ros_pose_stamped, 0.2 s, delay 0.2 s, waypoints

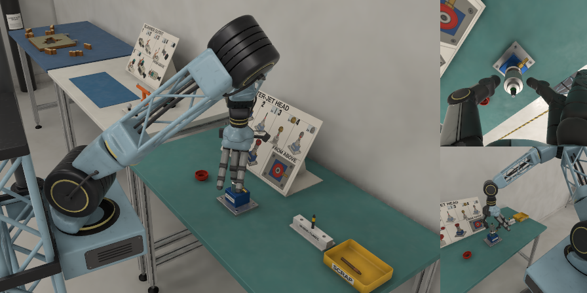R 584 153 939, 0 0 -100, -67 -74 0, 54, tips 0 -40 176, 30 123 159, 0 37 178, -30 125 157. Camera -50 -953 1734, 40 78 -48, 89 -46 0
pose: {position: {x: 0.5837, y: 0.1531, z: 0.9393}, orientation: {x: -0.934, y: 0.358, z: 0.000, w: 0.001}}
gripper: {position: 0.0538}
thumb: {thumb_x: 0.0000, thumb_y: -0.0397, thumb_z: 0.1758}
index: {index_x: 0.0303, index_y: 0.1229, index_z: 0.1587}
middle: {middle_x: 0.0000, middle_y: 0.0374, middle_z: 0.1778}
ring: {ring_x: -0.0303, ring_y: 0.1248, ring_z: 0.1570}

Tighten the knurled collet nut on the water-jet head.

pose: {position: {x: 0.5844, y: 0.1529, z: 0.9392}, orientation: {x: -0.941, y: 0.339, z: 0.000, w: 0.001}}
gripper: {position: 0.0511}
thumb: {thumb_x: 0.0000, thumb_y: -0.0377, thumb_z: 0.1758}
index: {index_x: 0.0303, index_y: 0.1254, index_z: 0.1562}
middle: {middle_x: 0.0000, middle_y: 0.0354, middle_z: 0.1778}
ring: {ring_x: -0.0303, ring_y: 0.1248, ring_z: 0.1571}
